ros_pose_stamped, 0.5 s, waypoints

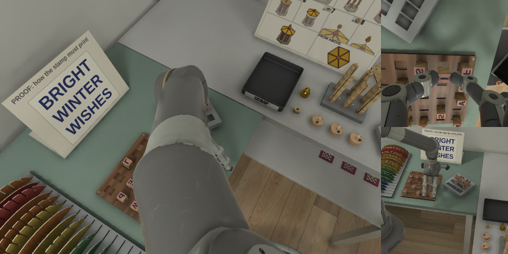R 555 96 62, -6 -3 -100, -87 -48 7, 16, tips 0 -21 175, 30 111 168, 0 18 177, -30 111 168. Camera 310 263 749, 40 -28 -87, -51 -86 5
pose: {position: {x: 0.5550, y: 0.0963, z: 0.0615}, orientation: {x: 0.860, y: -0.509, z: -0.017, w: 0.029}}
gripper: {position: 0.0160}
thumb: {thumb_x: 0.0000, thumb_y: -0.0209, thumb_z: 0.1750}
index: {index_x: 0.0303, index_y: 0.1111, index_z: 0.1678}
middle: {middle_x: 0.0000, middle_y: 0.0184, middle_z: 0.1770}
ring: {ring_x: -0.0303, ring_y: 0.1111, ring_z: 0.1678}

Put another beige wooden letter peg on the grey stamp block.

pose: {position: {x: 0.5841, y: 0.0677, z: 0.0895}, orientation: {x: 0.969, y: -0.243, z: -0.011, w: 0.034}}
gripper: {position: 0.0010}
thumb: {thumb_x: 0.0000, thumb_y: -0.0110, thumb_z: 0.1710}
index: {index_x: 0.0303, index_y: 0.0989, index_z: 0.1752}
middle: {middle_x: 0.0000, middle_y: 0.0020, middle_z: 0.1705}
ring: {ring_x: -0.0303, ring_y: 0.0982, ring_z: 0.1747}
